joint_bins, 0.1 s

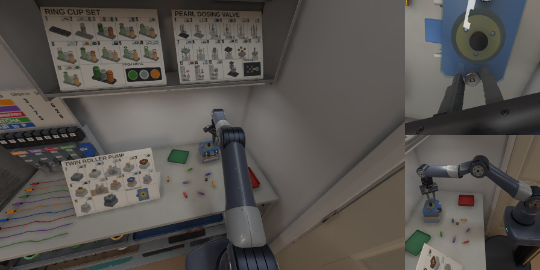R joints 9 71 27 0 82 -130, 715 -106 134, -1 0 -100, 86 51 -1, 27. Torso joints 586. Base. Camera 27 136 774, 77 -16 -62, -20 -98 0

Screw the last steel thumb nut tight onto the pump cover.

128 128 128 129 128 86 64 128 128 128 128
